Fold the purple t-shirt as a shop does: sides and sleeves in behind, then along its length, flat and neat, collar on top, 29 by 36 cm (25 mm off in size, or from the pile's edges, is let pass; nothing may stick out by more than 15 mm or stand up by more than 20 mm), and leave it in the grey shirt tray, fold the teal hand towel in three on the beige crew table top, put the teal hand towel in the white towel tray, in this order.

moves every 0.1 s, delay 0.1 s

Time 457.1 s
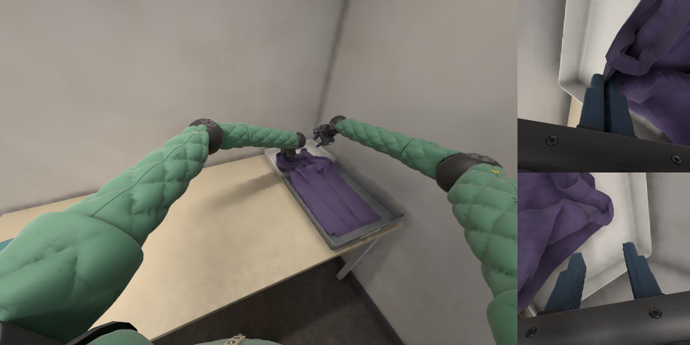C541 R590646482479581554471442576040e637579331 L539662479477575562527566430003e456573372

R494497503500500500496
R487499510
R479500517500500500492e458508524
R475501523
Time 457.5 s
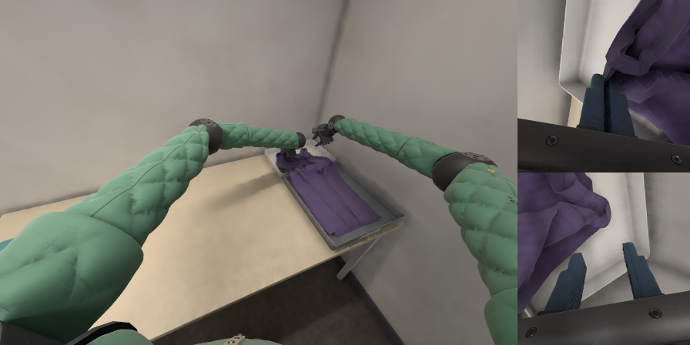C541 R588646484479581554471442576036e634579333 L539661479477575562527566430003e456573372

R475499524500501500496
R478499519
R485498512
R492498504
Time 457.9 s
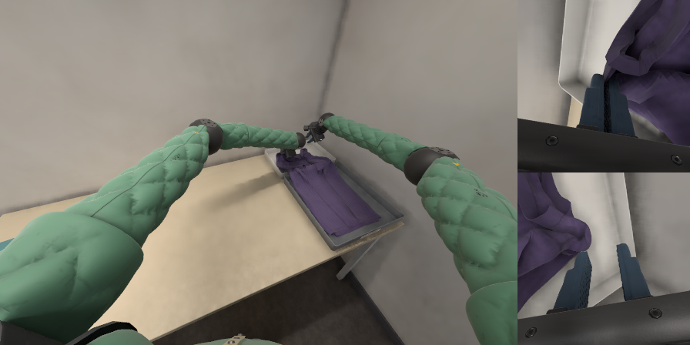C541 R579647494479582554471442576028e620580340 L539662479477575562527566430003e457573371

hold
hold
hold
R498497499
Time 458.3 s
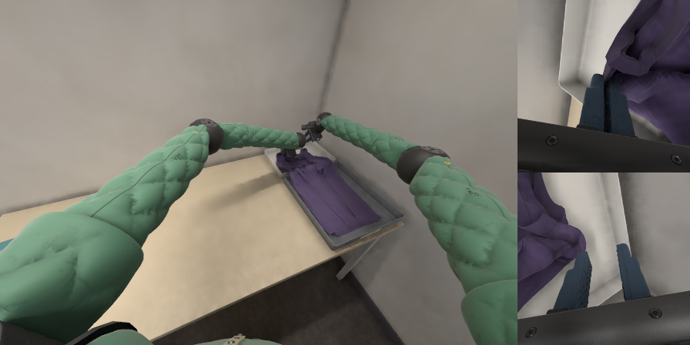C541 R578648495479581554471442576028e617581342 L539662479477575562527566430003e457573371

R498499499 L498498499
R499503498e479512508 Le513512498
R499507498e480517508 L499497499e511514498
R500511498e480522508 Le510517499
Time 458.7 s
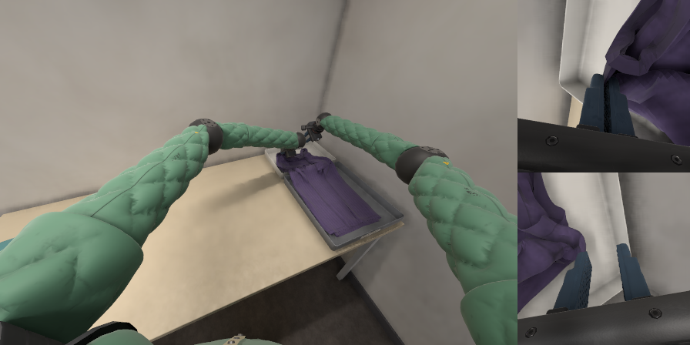C541 R577648496479582554471442576028e617581342 L539661479477575562527566430003e457572371

R499513499e479525508 Le509518499
R499515499e479527507 Le508519499
R498516498e479529507 Le508520499
R499516498e480528507 Le508520499
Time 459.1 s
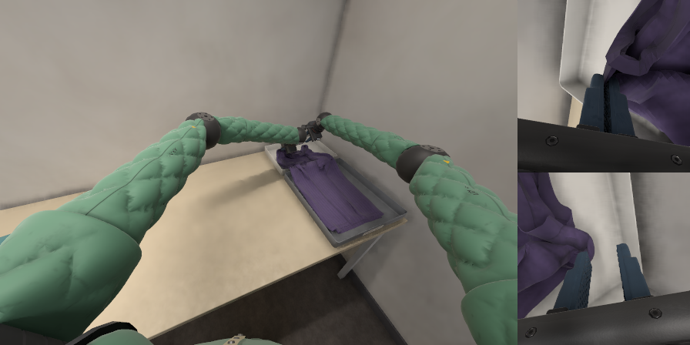C541 R577647496479582554471442576028e617580342 L539654479477575562527566430003e455567372

R499515498e480526507 Le509519499
R499513498e479524507 L499499498e510518499
R499509498e479521507 Le511517499
R499505498e479517508 Le511515499
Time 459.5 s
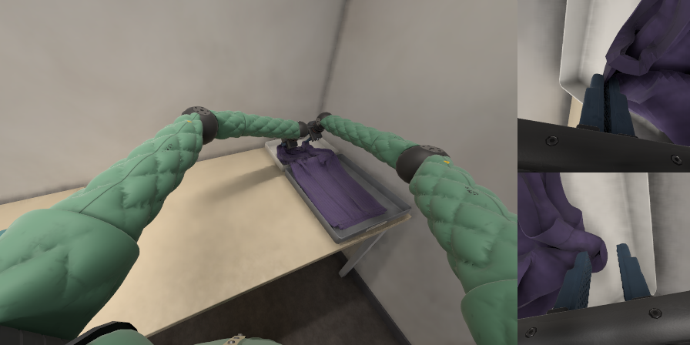C541 R578648496479582554471442576028e617580342 L539646479477575562527566430003e453563373

R499502498
hold
hold
hold
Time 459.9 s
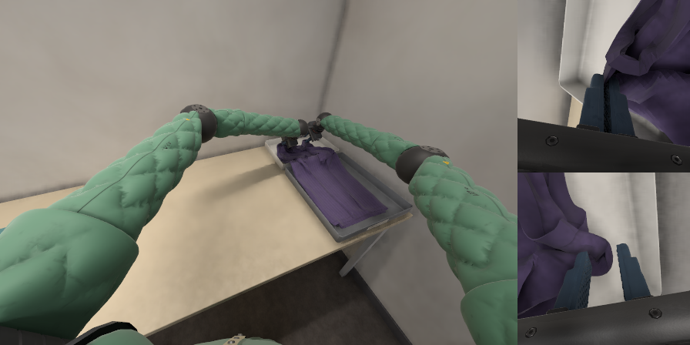C541 R578648496479581554471442576028e617580342 L539645479477575562527566430003e453562373

R498502501
R496507504
R494512507
R494513509
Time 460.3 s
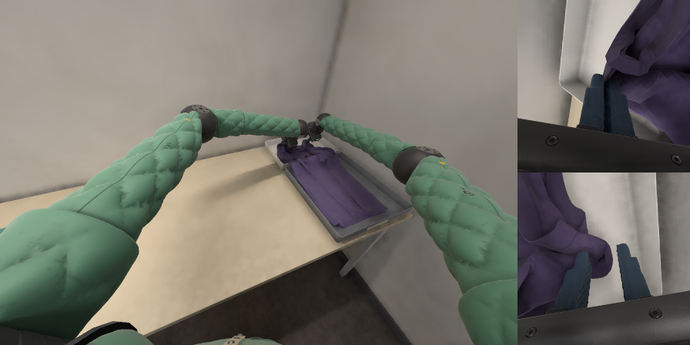C541 R577650497479582554471442576028e614582343 L539645479477575562527566430003e453562373

R495512509
R495508505
R497503501
hold
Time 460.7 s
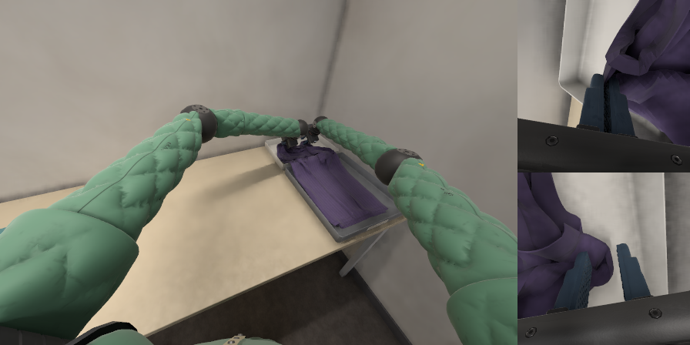C541 R576656501479582554471442576028e605586346 L539645479477575562527566430003e453562373

hold
R499496497500500499491
hold
R498496497
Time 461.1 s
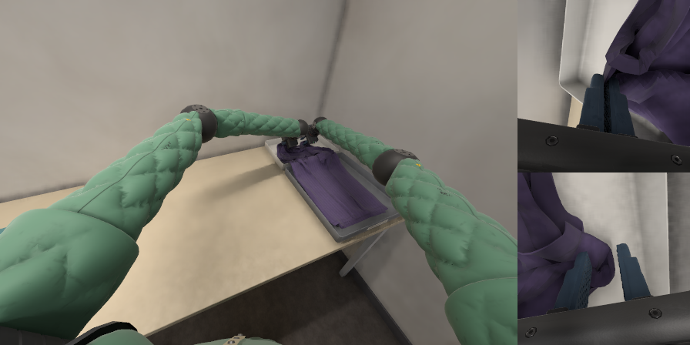C541 R576656502479582554471442576028e604586347 L539645479477575562527566430003e453562373

hold
R499496497501500500500
hold
R499496496500500500491
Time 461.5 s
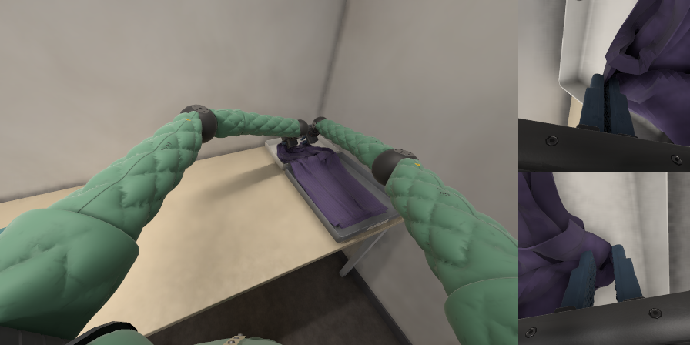C541 R576656502479582554471442576019e604586347 L539645479477575562527566430003e453562373

hold
hold
hold
R499496497501500500491
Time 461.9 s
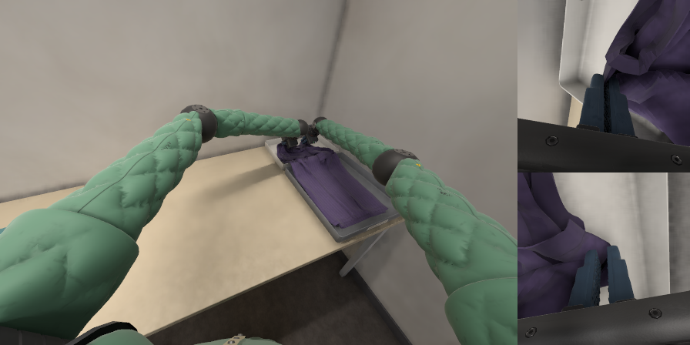C541 R576656501479582554471442576009e604586346 L539645479477575562527566430003e453562373

hold
hold
R499496497500500499500
hold
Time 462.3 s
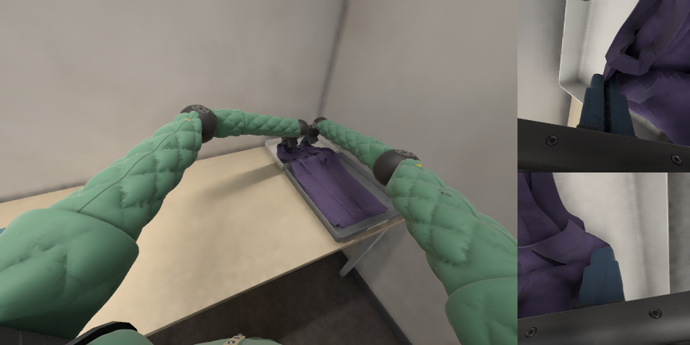C541 R575656501479581554471442576000e604586346 L539645479477575562527566430003e453562373

hold
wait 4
R500492496500500500514
R501488493500500500512
R503485491
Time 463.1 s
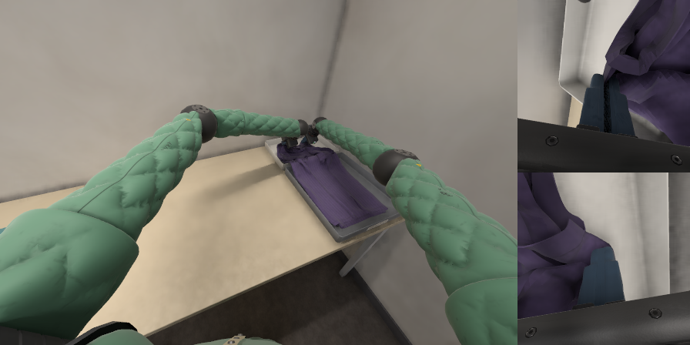C541 R576656501479582554471442576000e605586346 L539645479477575562527566430003e453562373

R504484490500500500511
R503482490
R504482490499500499523
R504482490497500498500e490494506
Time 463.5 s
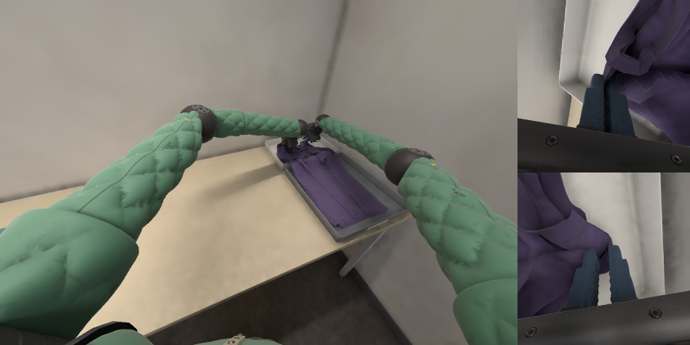C541 R577651498479582554471442576015e612583344 L539645479477575562527566430003e453562373

R504482490496500498511e488492508
R502485492496500499500
R502488494497500499500
hold
